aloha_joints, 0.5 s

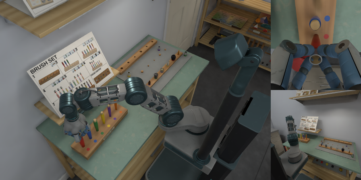R joints -46 -2 36 65 0 79 -89, 490 472 168, 1 1 -100, -74 68 0, 18, tips 0 -17 157, 17 0 156, 0 19 156, -19 0 156. Torso joints 593. Base. Camera -86 751 1184, 39 -52 -76, -80 -60 0
[-0.802, -0.043, 0.629, 1.126, 0.006, 1.379, -1.560, 0.11, 0.000, -0.017, 0.157, 0.017, 0.000, 0.156, 0.000, 0.019, 0.156, -0.019, 0.000, 0.156, 0.593, 0.000, 0.000, 0.000]

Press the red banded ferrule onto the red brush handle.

[-0.800, -0.044, 0.624, 1.113, 0.007, 1.402, -1.560, 0.02, 0.000, -0.004, 0.150, 0.002, 0.001, 0.149, 0.001, -0.003, 0.144, 0.000, 0.001, 0.146, 0.593, 0.000, 0.000, 0.000]
